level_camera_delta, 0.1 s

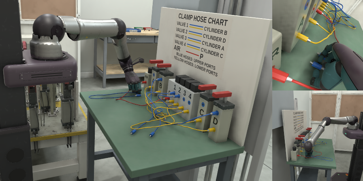R 44 528 1457, 20 98 2, 36 -5 -93, 11, tips 17 28 106, 17 66 108, 6 43 74, -10 40 66, -21 39 59. Base. Camera 1393, 2 33 94, 100 -7 0

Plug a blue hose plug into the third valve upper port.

R497504508505500502501t500500500i500500500m500500500r500500500l500500500 B500500500
